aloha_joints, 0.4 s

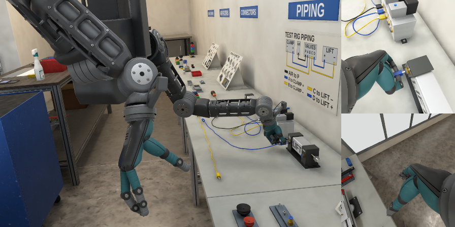R joints 13 142 -41 139 -99 47 -3, 322 -524 1131, 56 3 -82, -54 -74 -40, 96, tips 15 -12 123, 21 106 124, 4 106 125, -13 107 122. L joints 16 14 -8 79 -2 -80 127, 596 346 833, 53 -27 -80, 27 -84 47, 3, tips 18 -34 106, 18 -59 108, 7 -45 62, -10 -43 55. Torso joints 460. Base. Camera 502 -1007 1447, -29 91 -31, 96 27 -9
[0.284, 0.249, -0.131, 1.380, -0.041, -1.394, 2.216, 0.03, 0.018, -0.034, 0.106, 0.018, -0.059, 0.108, 0.007, -0.045, 0.062, -0.010, -0.043, 0.055, 0.222, 2.473, -0.717, 2.433, -1.727, 0.817, -0.044, 1.00, 0.015, -0.012, 0.123, 0.021, 0.106, 0.124, 0.004, 0.106, 0.125, -0.013, 0.107, 0.122, 0.460, 0.000, 0.000, 0.000]

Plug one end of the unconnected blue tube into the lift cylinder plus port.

[0.292, 0.249, -0.130, 1.373, -0.039, -1.394, 2.213, 0.00, 0.021, -0.050, 0.097, 0.021, -0.042, 0.098, 0.007, -0.045, 0.062, -0.010, -0.043, 0.055, 0.221, 2.472, -0.715, 2.433, -1.726, 0.818, -0.043, 1.00, 0.015, -0.012, 0.123, 0.021, 0.106, 0.124, 0.004, 0.106, 0.125, -0.013, 0.107, 0.122, 0.460, 0.000, 0.000, 0.000]
